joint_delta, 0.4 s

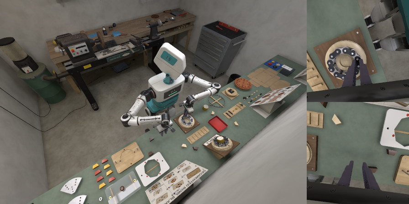R joints 103 61 -86 117 103 -101 56, 388 -267 1010, 0 0 -100, 1 -100 0, 30. L joints 92 27 -87 125 93 -92 -6, 314 66 933, 0 0 -100, -97 24 0, 11. Torso joints 346. Base. Camera 757 -598 2095, -52 32 -79, 54 84 -1

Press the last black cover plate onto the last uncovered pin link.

L498500498500497501500516 B500500500
